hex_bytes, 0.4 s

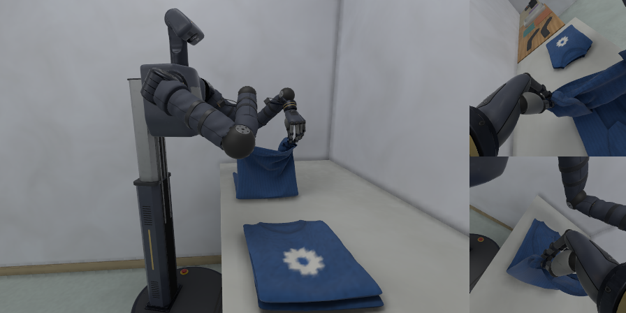R 37 186 1062, 1 100 0, 3 0 100, 0, tips 15 35 124, 22 50 126, 5 51 127, -12 47 122, -27 49 109. L 248 185 1079, 0 100 -1, -18 1 98, 0, tips 16 -43 125, 22 -56 127, 1 -51 126, -13 -47 122, -28 -49 109. Base. Camera 447, 0 23 97, 100 2 0

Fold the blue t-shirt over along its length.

8027517F67FE800898FFF80080080080080080080080080080080080080080080082D6DA8077F9804893FFF8008008008008008008008008008008008008008008008018008B8
